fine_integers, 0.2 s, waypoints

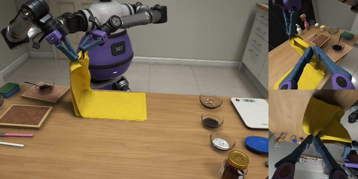R 488 -462 1013, 33 41 -85, -78 63 1, 2. L 384 -365 994, 15 -93 -35, -99 -16 0, 1. Camera 1231 -803 1356, -64 56 -53, 65 76 2
48768,-46224,101322,-11231,23682,3292,160,38375,-36488,99385,15986,-13681,11189,143

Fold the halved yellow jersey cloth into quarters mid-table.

51375,-43208,100322,-11230,23689,3274,9,40983,-33470,98385,16071,-13614,11208,0
